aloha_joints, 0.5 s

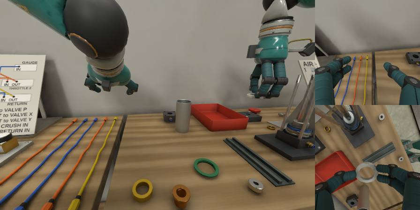R joints 79 74 -61 91 -85 95 65, 484 -344 163, -1 0 -100, -87 50 0, 40, tips 0 -31 130, 12 25 131, -12 26 131. L joints 114 36 -112 106 -141 75 18, 588 63 176, 87 13 -47, 2 -97 -23, 74, tips 0 46 146, 12 -45 147, -12 -45 146. Torso joints 486. Base. Head -9 17. Camera 200 -14 239, 94 -14 -30, -15 -99 0
[1.997, 0.624, -1.946, 1.857, -2.462, 1.315, 0.323, 0.59, 0.000, 0.046, 0.146, 0.012, -0.045, 0.147, -0.012, -0.045, 0.146, 1.372, 1.291, -1.060, 1.592, -1.490, 1.654, 1.135, 0.31, 0.000, -0.031, 0.130, 0.012, 0.025, 0.131, -0.012, 0.026, 0.131, 0.486, 0.000, 0.000, 0.000, -0.151, 0.300]

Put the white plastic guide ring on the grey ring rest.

[1.996, 0.624, -1.946, 1.857, -2.462, 1.316, 0.323, 0.59, 0.000, 0.046, 0.146, 0.012, -0.045, 0.147, -0.012, -0.045, 0.146, 1.272, 1.235, -1.097, 1.654, -1.569, 1.533, 1.214, 0.20, 0.000, -0.027, 0.128, 0.012, 0.022, 0.129, -0.012, 0.024, 0.129, 0.486, 0.000, 0.000, 0.000, -0.153, 0.300]
